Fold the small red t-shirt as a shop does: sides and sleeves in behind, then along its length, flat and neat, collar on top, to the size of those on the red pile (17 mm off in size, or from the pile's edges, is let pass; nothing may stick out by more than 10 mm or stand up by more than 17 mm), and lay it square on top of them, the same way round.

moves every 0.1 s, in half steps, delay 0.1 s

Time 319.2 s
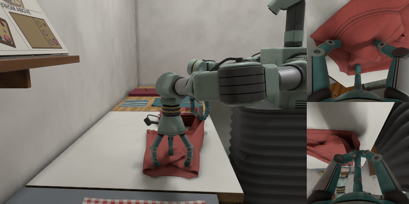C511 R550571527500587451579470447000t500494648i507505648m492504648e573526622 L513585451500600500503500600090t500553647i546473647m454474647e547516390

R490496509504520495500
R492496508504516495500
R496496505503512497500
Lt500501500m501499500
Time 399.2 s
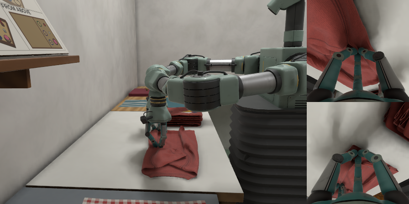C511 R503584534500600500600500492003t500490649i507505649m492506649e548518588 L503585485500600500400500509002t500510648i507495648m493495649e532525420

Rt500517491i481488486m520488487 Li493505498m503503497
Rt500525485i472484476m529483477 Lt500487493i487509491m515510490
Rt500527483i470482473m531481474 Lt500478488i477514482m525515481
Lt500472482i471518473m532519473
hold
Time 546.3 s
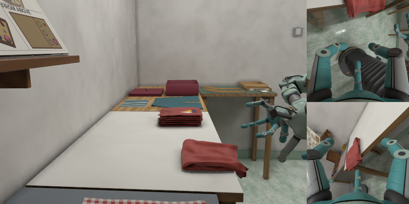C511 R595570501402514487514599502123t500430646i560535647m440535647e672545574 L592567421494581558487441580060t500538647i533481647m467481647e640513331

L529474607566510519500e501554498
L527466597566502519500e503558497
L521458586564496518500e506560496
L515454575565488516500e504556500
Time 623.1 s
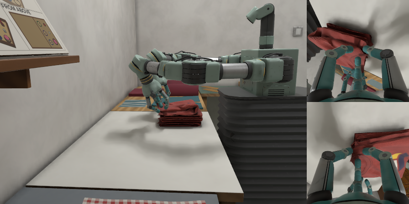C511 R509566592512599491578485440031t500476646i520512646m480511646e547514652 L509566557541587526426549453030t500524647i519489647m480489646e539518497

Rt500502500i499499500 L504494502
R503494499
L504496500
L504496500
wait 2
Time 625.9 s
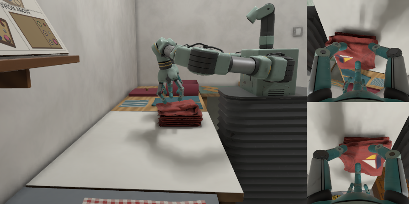C511 R525554599505600492582491444060t500462646i533519647m467519647e554505666 L521554552517597515414522454060t500538647i533481646m467481647e544507481

R536498507502496505500 L538498488491502516500
R536496507 L537496490492502514500
R534498507500498504500 L536496492492500512500
R532498508500498504500 L535496491495500511500
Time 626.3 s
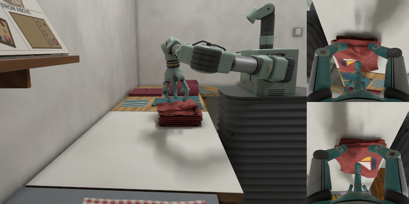C511 R530554601502600493584494445060t500462646i533519647m467519647e556504669 L526554550509599511412513454060t500538647i533481646m467481647e546505478

R528498506 L532498492495500511500
R524496504501498503500 L527498493496502509500
R521496503501498503500 L525498494496502509500
R516498503
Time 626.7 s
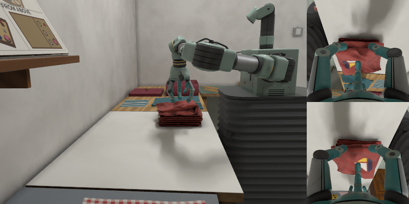C511 R534554602500600493584496446060t500462646i533519647m467519647e558504671 L531554548503600508412506453060t500538647i533481646m467481647e547503476

hold
hold
hold
hold
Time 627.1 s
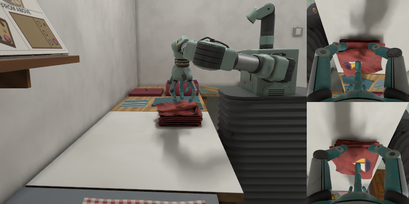C511 R536554602500600493585497447060t500462646i533519647m467519647e558503672 L533554548501600507411504454060t500538647i533481646m467481647e548503476

R502498501498500499500t500491500i508504500m493504500 L503498499503498499500t500508500i507496500m493496500
R501500503494500499500t500488500i511506500m489506500 L502500496504498500500t500514500i512493500m488493500
R502502505491500500500 L500500496509498500500
R504504506488498501500 L498502495511500500500
R504504506486498502500 L498504495515500500500
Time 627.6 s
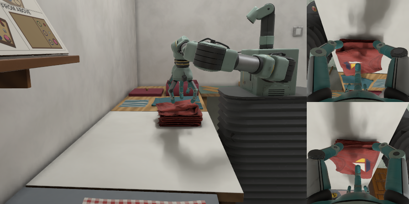C511 R536554602500600490585495447081t500451646i542524647m458524647e559505673 L533554548501600510412505453084t500550647i543475647m457475647e548504475

R504504506484500502500 L496506494515500500500
R504506506482500501500 L496508494518500499500
R504508506480500500500 L495508496518500499500
R504512506480500500500 L495510496521500498500
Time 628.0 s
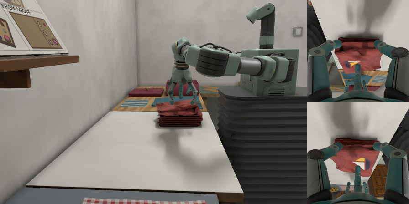C511 R536555603499598482585491448084t500450646i543525646m457525647e561509678 L532555547501598518412509454087t500552647i545474646m455475647e549508471

R505512504478500499500 L495512496522500499500
R505514504478500501500 L495514496522502499500
R505516502478500501500 L496516494522502499500
R505518502478498501500 L497516497522500499500
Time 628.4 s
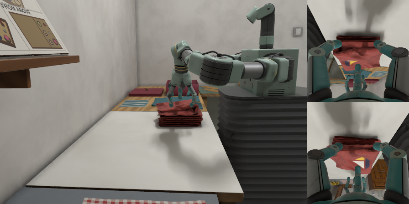C511 R536558603499595470585484450084t500450646i543525646m457525647e565517684 L531558547502595530412516456087t500552647i545474646m455475647e552517464

R505518504478500501500 L497518497522500499500
R505518502478500501500 L496518498522500499500
R505518502478500501500 L496518498522500501500
R506518501478500501500 L498518499522500501500
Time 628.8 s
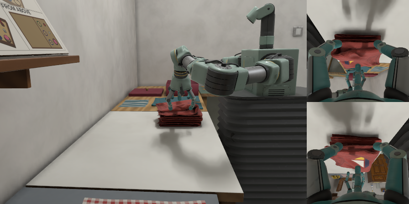C511 R537561604499591459585479452084t500450646i543525646m457525647e569525688 L530561547503591541412521458087t500552647i545474646m455475647e556524460

R504520500479500502500 L499520502522500501500
R504520495479500502500 L500520504520500500500
R503520493482500501500 L499520506520500500500
R503520493484500502500e515546505 L499520506518500499500
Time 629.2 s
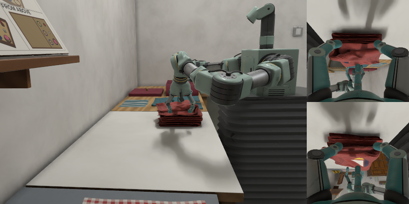C511 R537564603499587450585475454084t500450646i543525646m457525647e573530690 L529563547503587550412525461087t500552647i545474646m455475647e558529458

R504518491485500500500 L499518506515500500500
R503516493487500501500 L501516507513500499500
R503514493489500500500 L501514507511500500500
R502508495493500501500
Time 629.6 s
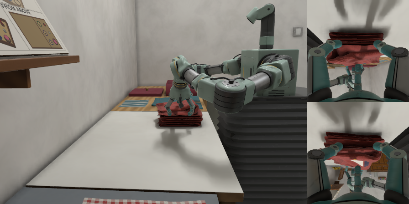C511 R537567601499582443585471457084t500450646i543525646m457525647e576537692 L529567549503582557412529463087t500552647i545474646m455475647e561536456

hold
R503500499
hold
hold
R501498498 L504500502
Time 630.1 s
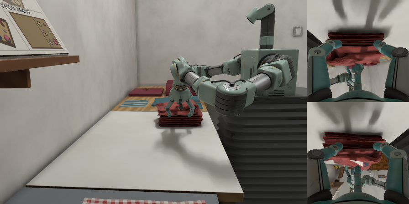C511 R538568601498581441585471457084t500450646i543525646m457525647e576538692 L529567549503581558412529464087t500552647i545474646m455475647e561537456

R501500498 L503502503503500499500
R502500496498500499500 L504504506
R502502496 L501504507
R501502494 L503502508
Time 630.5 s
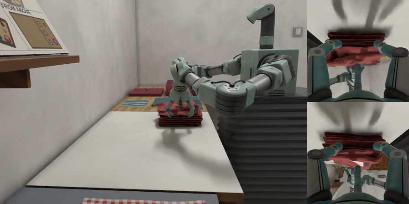C511 R537568601499581441585470457084t500450646i543525646m457525647e576539692 L529568550503581559412530464087t500552647i545474646m455475647e561538456

R501500492 L502502510
R501500492 L502502510
R501500492 L502502510
R501500492 L502500510
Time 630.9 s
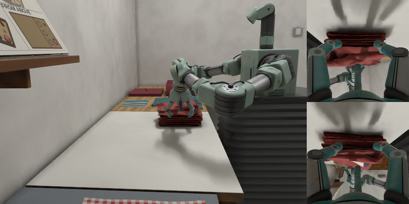C511 R537568600499581441585470457084t500450646i543525646m457525647e576539691 L529569551503581559412530464087t500552647i545474646m455475647e561538457

R502500490 L503498512500498500500
R502498490 L503496512
R502498490 L505494513500496500500
R500496489 L503494512
